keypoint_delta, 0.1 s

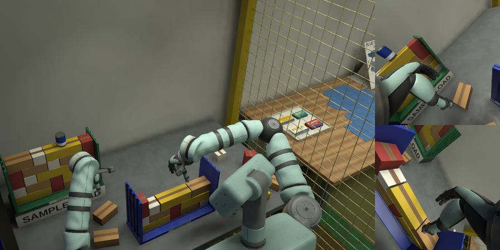R 25 978 1063, 22 97 6, -67 11 73, 63, tips 12 1 105, 18 77 105, 3 77 105. L -271 987 1010, 18 98 5, 37 -2 -93, 63, tips 13 -2 105, 18 -77 105, 3 -77 105. Base. Camera 1188, 3 58 82, 100 -5 0

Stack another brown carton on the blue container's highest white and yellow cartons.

R522474507511501525487497514t500500500i500500500m500500500 L494533501530493511506497509i500500500m500500500 B500500500
